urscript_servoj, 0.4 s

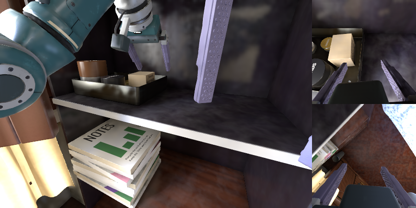R joints 92 5 -70 91 94 -108 133, 295 19 110, -1 4 -100, -72 -69 -2, 80. L joints 56 14 -17 86 11 -95 21, 549 222 114, 69 10 -71, 15 -99 0, 80. Torso joints 653. Camera 184 40 148, 84 40 -36, 43 -90 0
servoj([1.6080, 0.0874, -1.2213, 1.5850, 1.6323, -1.8811, 2.3231]) # right
rq_move(0) # right
servoj([0.9814, 0.2522, -0.3003, 1.5050, 0.1996, -1.6605, 0.3701]) # left
rq_move(0) # left
set_torso([0.653])

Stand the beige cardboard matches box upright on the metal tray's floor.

servoj([1.6078, 0.0881, -1.2213, 1.5867, 1.6318, -1.8806, 2.3239]) # right
servoj([0.9771, 0.2434, -0.3040, 1.5201, 0.1972, -1.6797, 0.3801]) # left
